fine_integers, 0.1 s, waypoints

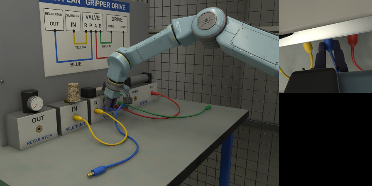R 797 -17 59, 35 0 -94, 1 -100 0, 15. Base. Camera 140 681 324, 58 -79 -21, -81 -59 0
79674,-1692,5897,-30865,-76,-5643,1476,0,0,0

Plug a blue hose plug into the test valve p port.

80918,-1637,5844,-30866,17,-5832,41,2,64,1
